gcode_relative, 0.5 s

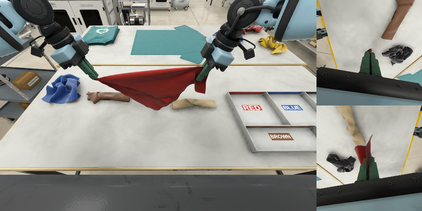R 530 -154 1063, 0 31 -95, -100 0 0, 3. L 530 239 1071, 0 -31 -95, 100 0 0, 2. Base. Head 0 52. Camera 161 1 1360, 62 0 -79, 0 -100 0

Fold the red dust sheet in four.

T1 G91 G1 X-62.4 Y1.2 Z-55.2 A0.0 B0.0 C0.0 S5.5
T2 G91 G1 X-60.8 Y1.2 Z-56.0 A0.0 B0.0 C0.0 S0.0
